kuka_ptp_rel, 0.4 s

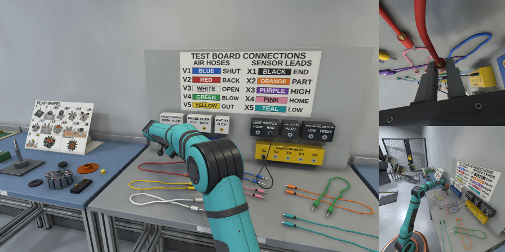R joints -33 28 76 -41 107 125, 776 301 61, -5 -78 -63, 100 -5 0, 13. Base. Camera -167 163 563, 93 14 -33, 14 -99 -1

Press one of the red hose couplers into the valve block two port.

PTP_REL {A1 -1.45, A2 -2.80, A3 3.71, A4 -4.97, A5 -9.70, A6 -8.52}
GRIP(0.0)
